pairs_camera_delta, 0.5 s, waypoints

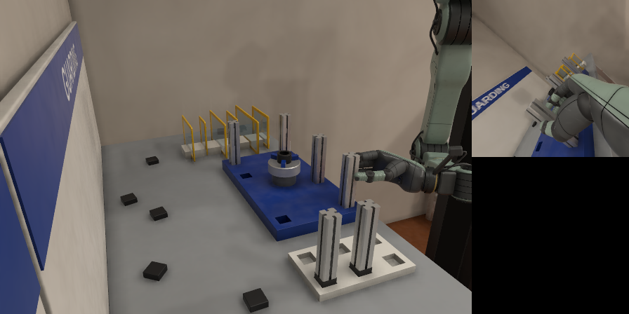R 290 36 906, -95 18 -27, -32 -44 84, 24, tips 20 34 148, 27 78 150, 5 77 150, -16 76 145. Base. Camera 532, -4 -91 -41

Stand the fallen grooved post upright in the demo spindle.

position x=+0 y=+0 z=+0 rotation rx=+0.1 ry=+0.1 rz=-0.2 grip=+4 thumb thumb_x=+0 thumb_y=-2 thumb_z=-1 index index_x=+0 index_y=+2 index_z=+0 middle middle_x=+0 middle_y=+3 middle_z=+0 ring ring_x=+0 ring_y=+3 ring_z=+0 | base forward=+0 left=+0 turn_left=+0.0
